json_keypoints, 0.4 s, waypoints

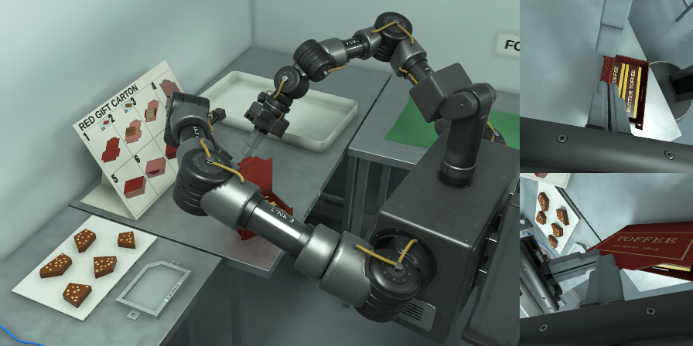R 578 -31 188, 26 59 -76, -30 -70 -64, 0. L 587 18 164, -25 -59 -77, -92 39 0, 1. Base. Camera -154 959 1023, 46 -66 -59, -82 -57 -1
{"right": {"points": [547.6, -101.7, 280.0, 581.2, -23.7, 194.7, 575.1, -37.7, 181.8]}, "left": {"points": [617.2, 89.5, 256.2, 577.9, 22.5, 164.1, 597.1, 14.4, 164.2]}, "base": [0.0, 0.0, 0.000]}

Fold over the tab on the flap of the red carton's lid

{"right": {"points": [533.7, -95.0, 278.2, 567.3, -17.0, 192.8, 561.2, -31.1, 180.0]}, "left": {"points": [617.5, 90.0, 255.9, 578.4, 22.9, 163.9, 596.8, 15.1, 163.9]}, "base": [-0.1, 0.0, 0.000]}
